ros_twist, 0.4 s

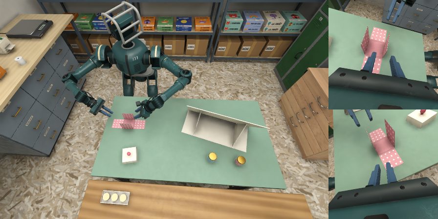R 522 -76 924, 18 74 -65, 97 -25 0, 17. L 530 116 951, 1 -73 -69, -100 -1 0, 40. Base. Camera 1032 356 1805, -54 -6 -84, -6 100 -3

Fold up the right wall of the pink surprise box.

right_twist: {linear: {x: 0.086, y: -0.038, z: -0.090}, angular: {x: 0.04, y: -0.01, z: 0.57}}
right_gripper: {position: 0.023}
left_twist: {linear: {x: -0.011, y: -0.062, z: 0.021}, angular: {x: 0.06, y: -0.01, z: 0.00}}
left_gripper: {position: 0.028}
cmd_vel: {linear: {x: 0.000, y: 0.000}, angular: {z: 0.000}}
